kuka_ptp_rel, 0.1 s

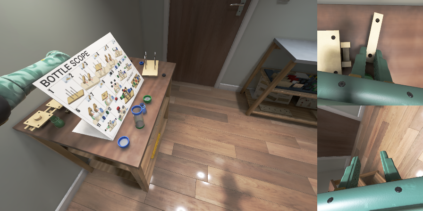R joints -20 51 66 129 90 -92 98, 417 -562 944, 74 -21 -64, -66 -41 -63, 38. L joints 92 40 -78 45 82 -89 -82, 699 511 789, 21 39 -90, 89 -45 1, 15. Torso joints 188. Base. Head 3 48. Camera 215 4 1218, 67 3 -74, 5 -100 0

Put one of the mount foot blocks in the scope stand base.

R: PTP_REL {A1 0.02, A2 0.10, A3 -0.08, A4 -0.04, A5 -0.04, A6 0.02, A7 0.07}
L: PTP_REL {A1 0.72, A2 0.17, A3 0.32, A4 0.37, A5 0.45, A6 -1.28, A7 0.24}
L: GRIP(0.0)
